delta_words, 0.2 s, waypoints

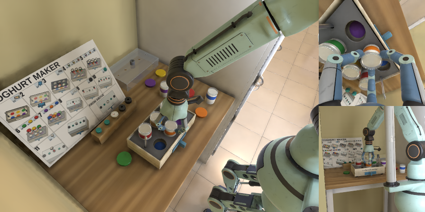R 68 598 393, -1 100 -1, -19 -1 -98, 43, tips 0 -30 146, 24 15 145, -27 14 146. Base. Camera 1527, 3 78 63, 100 -4 0

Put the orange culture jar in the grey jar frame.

R up 8 open 7t500496500i504502500m497503500 B500500500
